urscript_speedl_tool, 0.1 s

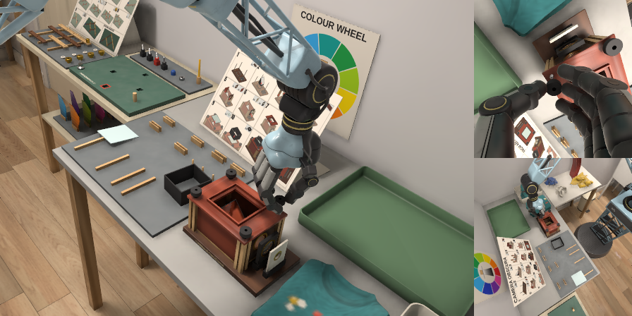R 156 600 697, -1 100 0, -98 -1 -19, 21, tips 0 -21 176, 30 15 177, 0 23 179, -30 16 177. Camera 768, 6 59 81, 100 -10 0

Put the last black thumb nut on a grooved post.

speedl(in_tool([0.000, 0.000, 0.000, 0.00, 0.00, 0.00]), a=5)
rq_move(245)
set_thumb([0.000, 0.000, 0.000])
set_index([0.000, 0.000, 0.000])
set_middle([0.000, 0.010, 0.001])
set_ring([0.000, 0.000, 0.000])
